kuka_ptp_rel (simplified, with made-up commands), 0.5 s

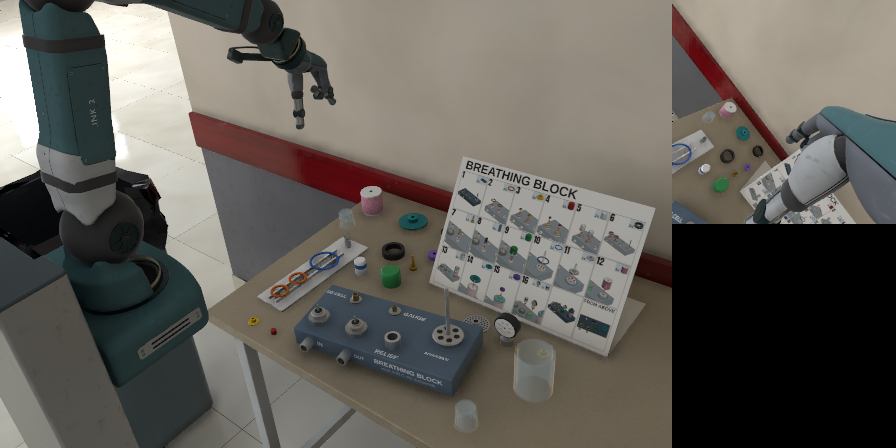R joints -3 3 118 21 -8, 549 39 478, 2 -8 -100, 99 17 0, 67, tips 15 -9 124, 15 102 125, 6 43 74. Torso joints 840. Base. Camera -282 -839 996, 58 61 -54, 66 -74 -12

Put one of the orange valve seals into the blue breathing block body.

PTP_REL {A1 -3.80, A2 5.88, A3 7.73, A4 -14.25, A5 -6.81}
GRIP(64.6)
SET_thumb({thumb_x 0.1, thumb_y 1.2, thumb_z -0.4})
SET_index({index_x -0.2, index_y -3.6, index_z 0.6})
